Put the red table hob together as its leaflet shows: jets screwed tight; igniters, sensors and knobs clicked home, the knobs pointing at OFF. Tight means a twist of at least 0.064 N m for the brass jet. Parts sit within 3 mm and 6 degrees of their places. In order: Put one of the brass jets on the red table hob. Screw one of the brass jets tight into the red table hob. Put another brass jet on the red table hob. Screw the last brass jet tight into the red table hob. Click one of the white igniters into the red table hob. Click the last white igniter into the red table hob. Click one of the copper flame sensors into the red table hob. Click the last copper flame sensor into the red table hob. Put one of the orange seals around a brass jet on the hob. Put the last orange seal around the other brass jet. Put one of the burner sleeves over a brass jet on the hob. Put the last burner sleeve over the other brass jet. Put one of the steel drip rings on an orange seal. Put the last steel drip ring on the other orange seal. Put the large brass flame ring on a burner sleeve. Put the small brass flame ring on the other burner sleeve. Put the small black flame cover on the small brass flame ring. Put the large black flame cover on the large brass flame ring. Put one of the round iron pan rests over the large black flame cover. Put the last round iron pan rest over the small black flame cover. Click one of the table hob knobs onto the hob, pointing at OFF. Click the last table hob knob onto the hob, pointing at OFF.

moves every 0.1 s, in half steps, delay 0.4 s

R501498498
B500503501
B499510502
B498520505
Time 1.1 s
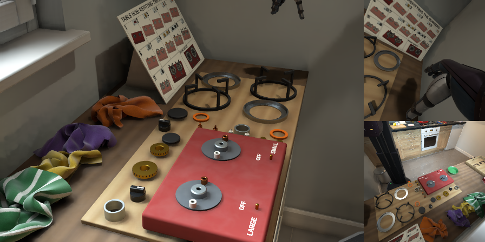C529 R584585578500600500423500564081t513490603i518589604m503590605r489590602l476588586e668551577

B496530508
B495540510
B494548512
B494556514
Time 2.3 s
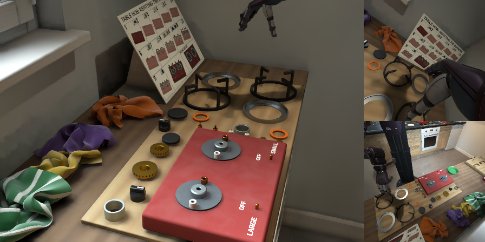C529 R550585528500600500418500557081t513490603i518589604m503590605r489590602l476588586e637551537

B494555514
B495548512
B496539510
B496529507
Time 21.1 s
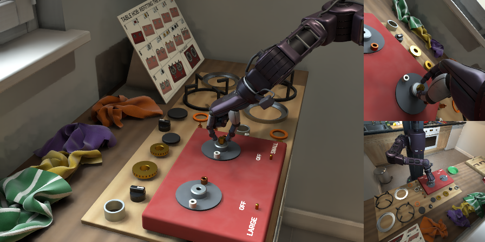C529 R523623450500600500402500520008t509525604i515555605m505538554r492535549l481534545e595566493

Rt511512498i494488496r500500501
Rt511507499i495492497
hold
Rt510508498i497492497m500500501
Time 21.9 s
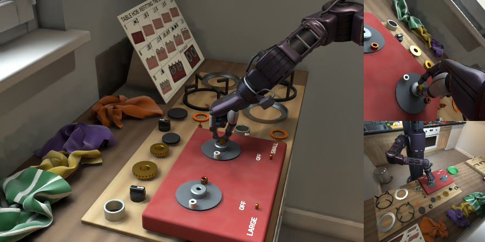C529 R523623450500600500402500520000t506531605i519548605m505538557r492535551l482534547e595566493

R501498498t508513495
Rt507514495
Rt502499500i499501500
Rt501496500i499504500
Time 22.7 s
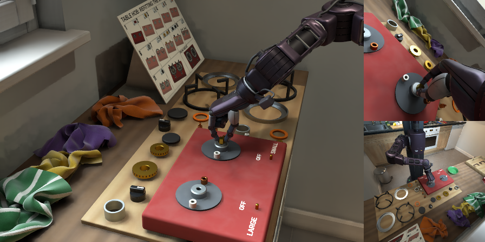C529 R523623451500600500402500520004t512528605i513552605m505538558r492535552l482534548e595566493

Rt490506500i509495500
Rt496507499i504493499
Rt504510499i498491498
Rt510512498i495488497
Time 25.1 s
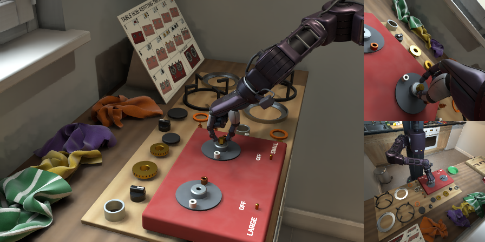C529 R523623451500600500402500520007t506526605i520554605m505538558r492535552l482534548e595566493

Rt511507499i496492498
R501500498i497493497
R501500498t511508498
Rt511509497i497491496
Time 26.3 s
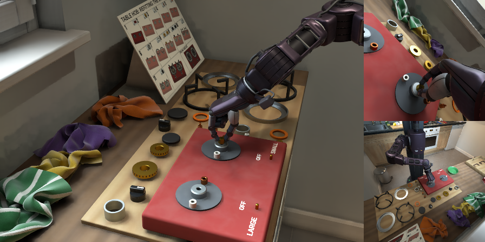C529 R523623451500600500402500520002t510529604i514550605m505538558r492535552l482534548e595566493

Rt497497500i503503500
Rt492500500i508499500
Rt489504500i510496500
Rt491506500i509494500
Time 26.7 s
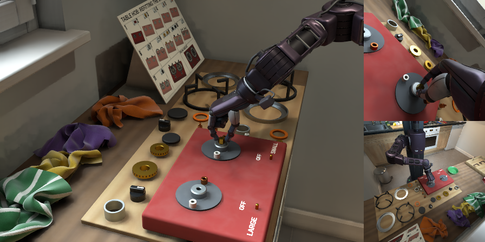C529 R523623451500600500402500520006t512527605i513553605m506538558r492535552l482534548e595566493

Rt498508499i503493499
Rt505511499i497490498
Rt510512498i494488496
Rt511507499i495492497
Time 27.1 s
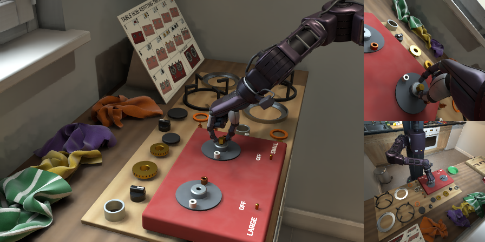C529 R523623451500600500402500520006t503527605i521553605m505538558r492535552l482534548e595566493

hold
Rt511507498
Rt511509497i497492496
hold
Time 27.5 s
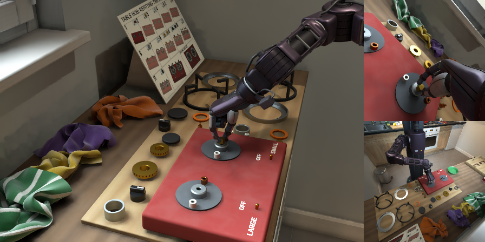C529 R523623451500600500402500520000t503534604i521546605m505538558r492535552l482534548e595566493

Rt510511496i497490496
Ri497489496
Rt509513495
hold
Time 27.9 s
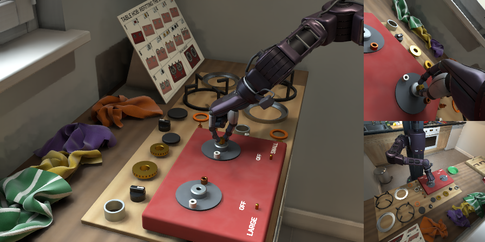C529 R523623451500600500402500520000t506531605i519548605m505538558r492535552l482534548e595566493

Rt503500500i498501500
Rt502497500i499504500
Rt502496500i499505500
Rt499497499i501503499
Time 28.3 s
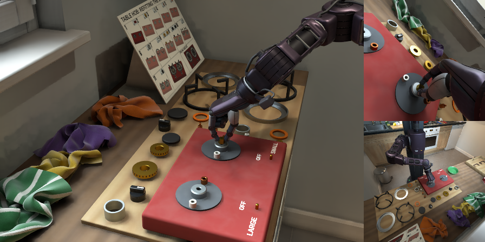C529 R523623451500600500402500520002t510529605i514550605m505538558r492535552l482534548e595566493

Rt494499500i506501500
Rt489503500i509497500
Rt489505500i510495500
Rt494507499i505494499
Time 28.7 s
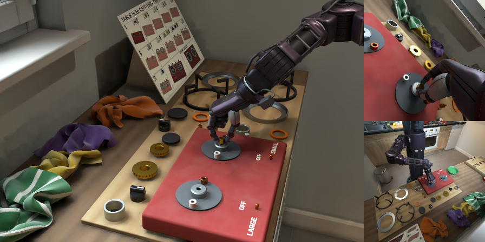C529 R523623451500600500402500520007t512526605i513554605m505538558r492535552l482534548e595566493

Rt503509499i499492498
Rt510512498i495488497
Rt511512498i495488496
Rt511507499i496493498
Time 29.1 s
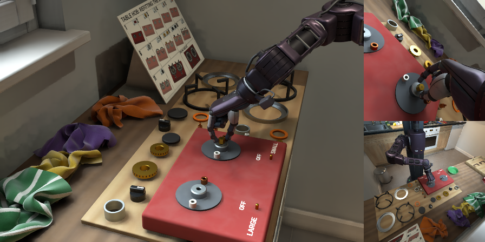C529 R523623451500600500402500520004t501528605i523552605m505538558r492535552l482534548e595566493

Ri496493497
Rt511508498
Rt511509497i497491496
Rt510511496i497491496
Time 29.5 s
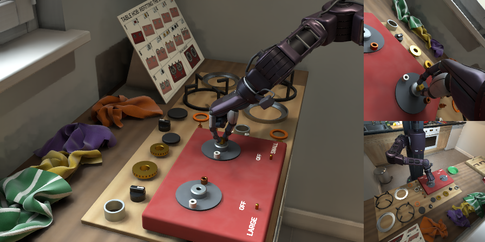C529 R523623451500600500402500520000t504534604i521546604m505538558r492535552l482534548e595566493

Rt510511495i497490495
Rt509512495
Rt509513495
Ri500488496
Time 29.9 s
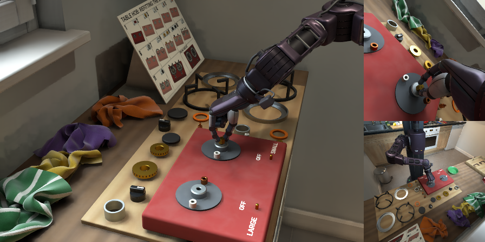C529 R523623451500600500402500520000t506531605i518549605m505538558r492535552l482534548e595566493

Rt503498500i498503500
Rt502495500i498505500
Rt500496500i499505500
Rt496498500i504502500
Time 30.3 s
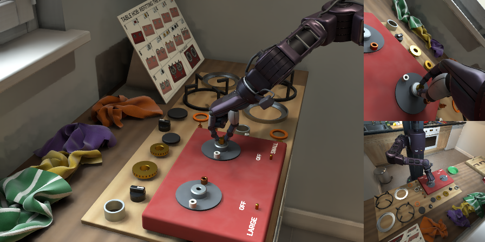C529 R523623451500600500402500520002t510529604i515550605m505538558r492535552l482534548e595566493

Rt491501500i508499500
Rt489505500i510495500
Rt492506500i507494500
Rt499508499i502493499
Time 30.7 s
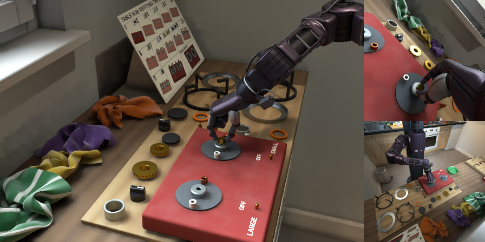C529 R523623451500600500402500520008t512526604i513555605m506538558r492535552l482534548e595566493

Rt507511499i496490498
Rt511513498i494488496
Rt512507499i496492498
Ri497493497
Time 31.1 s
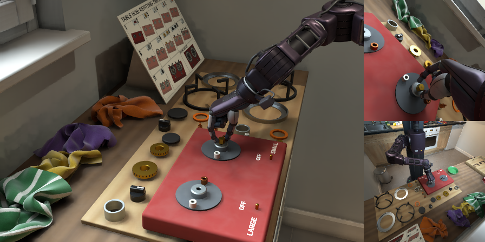C529 R523623451500600500402500520002t501530605i523550605m505538558r492535552l482534548e595566493

R501500498t511508498
Rt510509497i497491496
Rt510510496i497490496
Rt510511496
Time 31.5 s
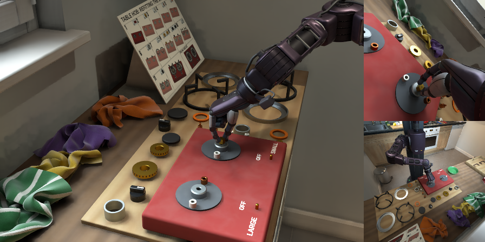C529 R523623451500600500402500520000t504533605i520547605m505538558r492535552l482534548e595566493

Rt509512495i497489495
Rt509513495
hold
Rt503499500i499501500
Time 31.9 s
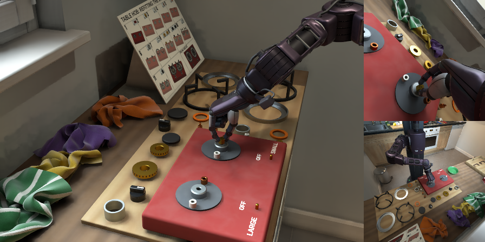C529 R523623451500600500402500520000t507531605i518549605m505538558r492535552l482534548e595566493

Rt502496500i500504500
Rt501496500i499505500
Rt498497500i502503500
Rt492500500i506500500
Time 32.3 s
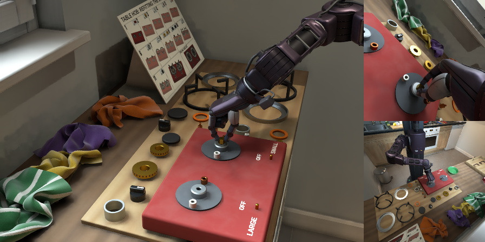C529 R523623451500600500402500520002t511529605i513551605m505538558r492535552l482534548e595567493

Rt489504500i510496500
Rt490506500i510495500
Rt496507499i504494499
Rt504510499i498491498
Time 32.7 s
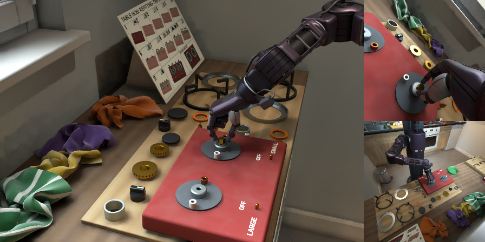C529 R523623451500600500402500520009t511525605i514555605m505538558r492535552l482534548e595567493

Rt510512498i494488496
Rt512508499i495491497
hold
Rt511507498
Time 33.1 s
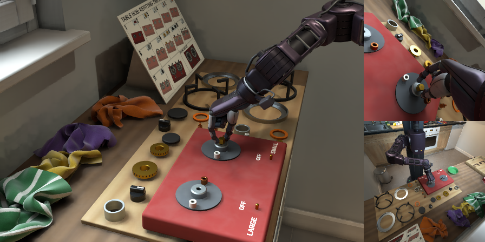C529 R523623451500600500402500520000t501531604i524549605m505538558r492535552l482534548e595567493

Ri497492497
Rt511509496i497491496
Rt510511496i496490496
hold
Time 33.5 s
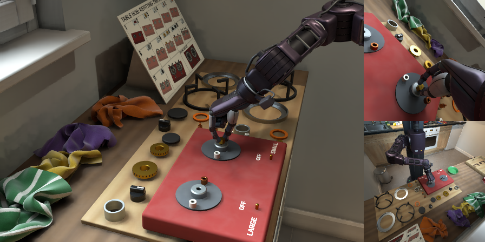C529 R523623451500600500402500520000t505533605i520548605m505538558r492535552l482534548e595566493

Rt509513495
hold
Rt504500500i499501500
Rt503498500i499503500
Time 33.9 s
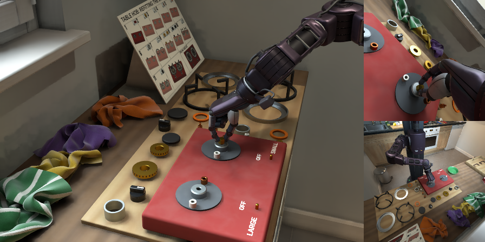C529 R523623451500600500402500520001t508530605i516549605m505538558r492535552l482534548e595566493

Rt502496500i498505500
Rt500496499i500504499
Rt495498499i505501499
Rt490502500i509498500
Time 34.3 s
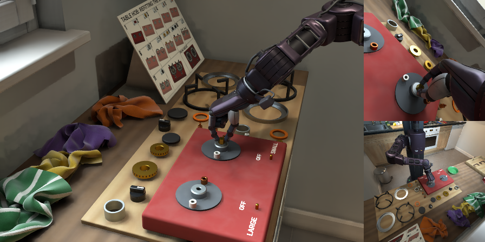C529 R523623451500600500402500520004t511528605i514551605m505538558r492535552l482534548e595566493

Rt489505500i510495500
Rt493507500i506494500
Rt501509500i500492499
Rt508511499i495489497
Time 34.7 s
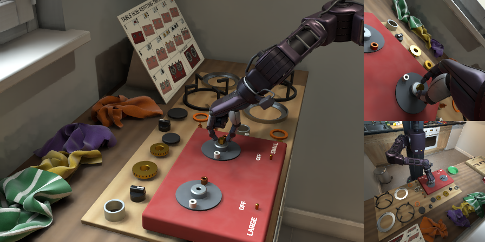C529 R523623451500600500402500520009t510525604i516555605m505538558r492535552l482534548e595567493

Rt511512498i494488496
Rt511507499i496492498
Ri497493497
R501500498t511508498
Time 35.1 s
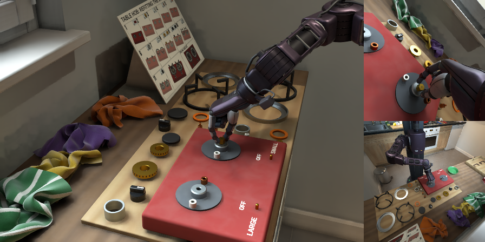C529 R523623451500600500402500520000t502533604i523547605m505538558r492535552l482534548e595567493

Rt510509497i497491496
Rt510511496i497490496
Rt510511495i497490495
Rt509512495
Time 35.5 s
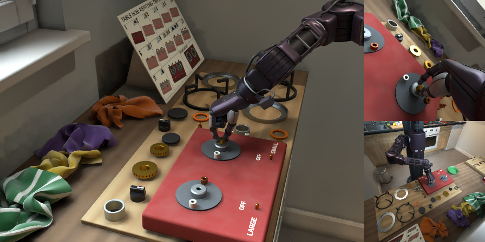C529 R523623451500600500402500520000t505532605i519548605m505538558r492535552l482534548e595566493

Rt508513495
hold
Rt503499500i498502500
Rt502495500i497505500
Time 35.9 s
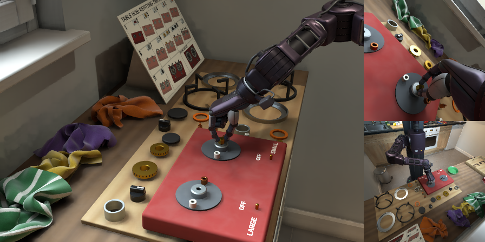C529 R523623451500600500402500520001t509530605i516550605m505538558r492535552l482534548e595567493

Ri498505500
Rt497497500i502503500
Rt492501500i507499500
Rt489504500i510496500
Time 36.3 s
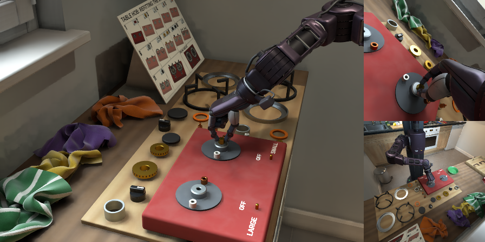C529 R523623451500600500402500520004t511529605i514552605m505538558r492535552l482534548e595567493

Rt491506500i509494500
Rt498508499i503493499
Rt506510499i497490498
Rt510512498i494487497
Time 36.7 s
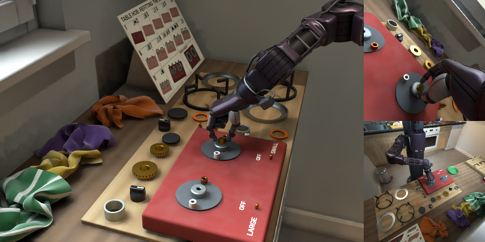C529 R523623451500600500402500520008t507526605i518555605m505538558r492535552l482534548e595567493

Rt511507499i495492498
Rt511507499
Rt511508498
Ri497492496
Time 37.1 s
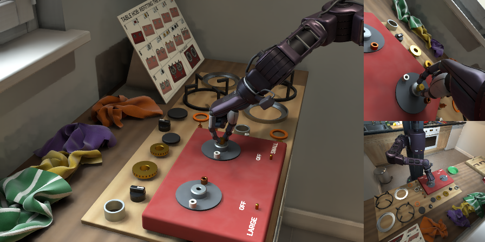C529 R523623451500600500402500520000t503533604i522547604m505538558r492535552l482534548e595567493

Rt510511496i497491495
Ri497490495
Rt509512495
Rt508513495i499488496
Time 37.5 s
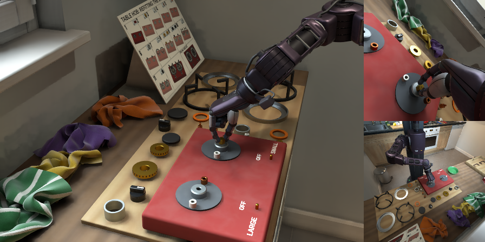C529 R523623451500600500402500520000t506531605i519548606m505538558r492535552l482534548e595566493

hold
Rt502500500i498501500
Rt501497500i499503500
Rt501495500i499505500
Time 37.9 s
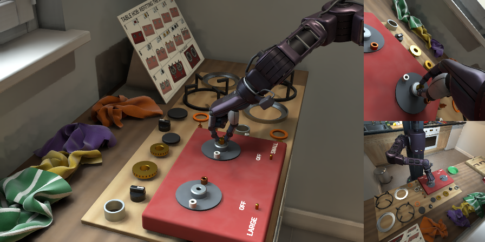C529 R523623451500600500402500520002t510530605i515550605m505538558r492535552l482534548e595567493

Rt499496499i501503499
Rt494499500i506501500
Rt489503500i509497500
Rt489506500i510495500
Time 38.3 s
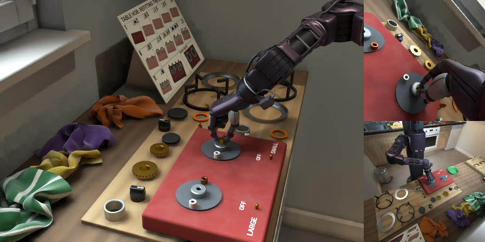C529 R523623451500600500402500520005t512528605i513553605m505538558r492535552l482534548e595567493

Rt494507499i505494499
Rt503509499i499491498
Rt510512498i495488497
Rt511512498i495488496
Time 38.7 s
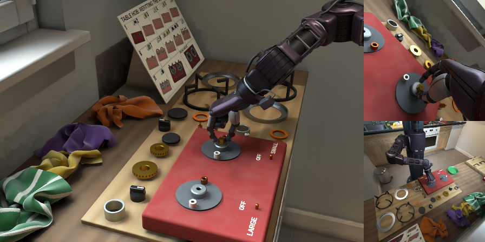C529 R523623451500600500402500520007t504526605i520554605m505538558r492535552l482534548e595567493

Rt511507499i496493498
Ri496493497
Rt511508498
Rt511509497i497491496
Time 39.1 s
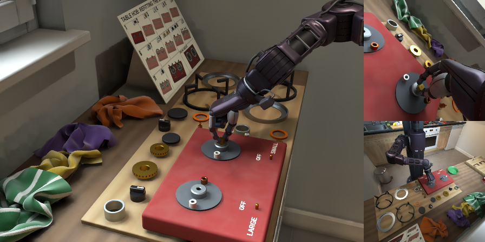C529 R523623451500600500402500520000t503534604i521546604m505538558r492535552l482534548e595567493

Rt510511496i497490496
Rt510512495
Ri497489495
hold
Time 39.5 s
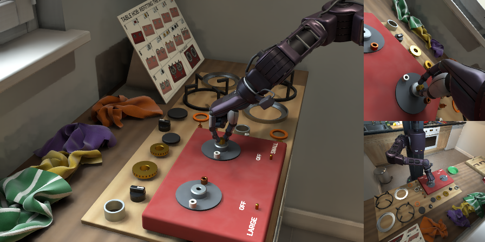C529 R523623451500600500402500520000t506531605i519548605m505538558r492535552l482534548e595567493

hold
Rt502498500i500502500
Rt501495500i499505500
Rt500496500i500505500
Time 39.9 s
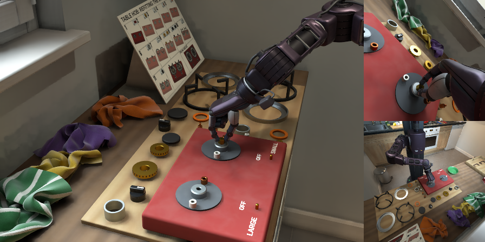C529 R523623451500600500402500520002t510530605i514550605m505538558r492535552l482534548e595567493

Rt496498500i504502500
Rt491501500i508499500
Rt489505500i510495500
Rt492506500i508494500
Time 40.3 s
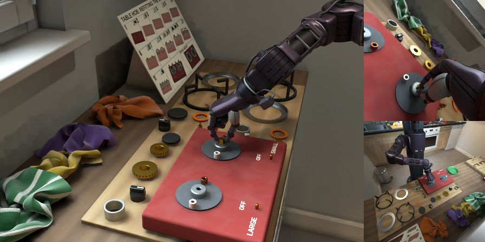C529 R523623451500600500402500520007t512527605i513554605m506538558r492535552l482534548e595567493

Rt499508499i502492499
Rt507511498i496490497
Rt511513498i494488496
Rt511507499i495492497
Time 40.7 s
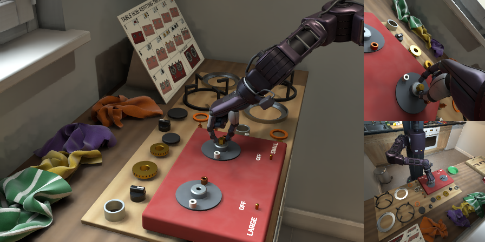C529 R523623451500600500402500520005t503527605i522552605m505538558r492535552l482534548e595567493

hold
Rt511507498i497492497
R501500498t510509497
Rt510511496i497491496
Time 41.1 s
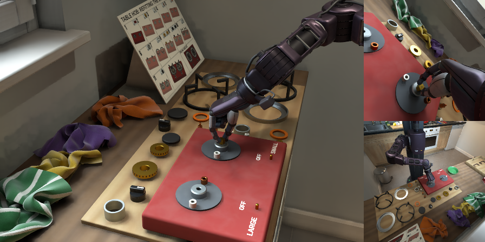C529 R523623450500600500402500520000t503534604i521547605m505538558r492535552l482534548e595567493

hold
Rt510512495i497489495
Rt509513495
hold
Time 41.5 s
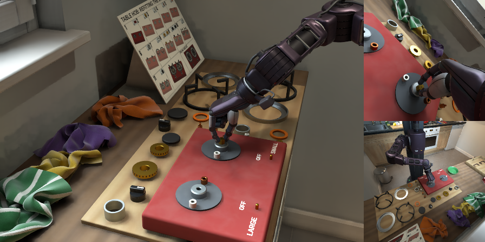C529 R523623451500600500402500520000t506531605i519548605m505538558r492535552l482534548e595567493

Rt502499500i499501500
Rt501496500i499504500
Rt501496500i499505500
Rt498497500i502503500
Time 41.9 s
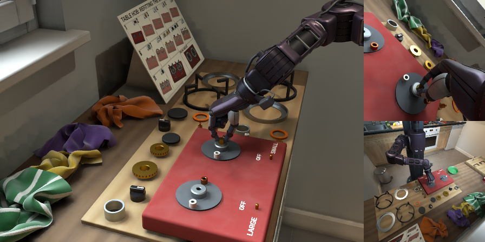C529 R523623451500600500402500520002t511529605i514550605m505538558r492535552l482534548e595567493

Rt493500500i507500500
Rt489504500i510497500
Rt490506500i509495500
Rt496507499i504493499
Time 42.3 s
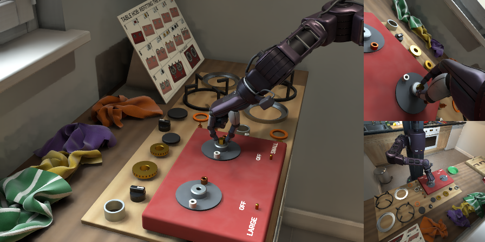C529 R523623451500600500402500520008t512526605i513554605m506538558r492535552l482534548e595567493

Rt504510499i498491498
Rt510512498i494488496
Rt512508499i495491497
hold
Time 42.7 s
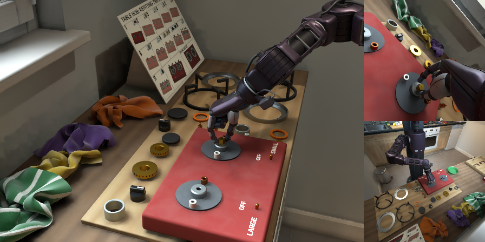C529 R523623451500600500402500520003t501529605i523552605m505538558r492535552l482534548e595567493

Rt511507498i497493497
hold
Rt510510496i497491496
Rt510511496i497490496
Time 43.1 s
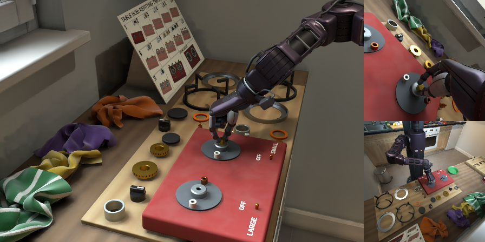C529 R523623450500600500402500520000t504533605i520547605m505538558r492535552l482534548e595567493

hold
Rt509513495
Ri499488496
Rt504500500i498501500
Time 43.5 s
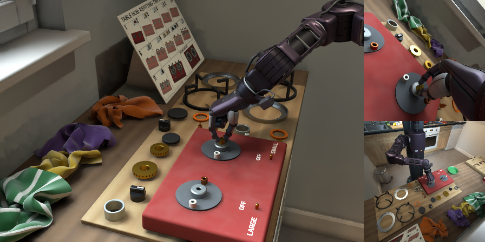C529 R523623451500600500402500520000t507531605i518549605m505538558r492535552l482534548e595567493

Rt503497500i498503500
Rt502496500i499505500
Rt499497499i500503499
Rt495498499i505501499
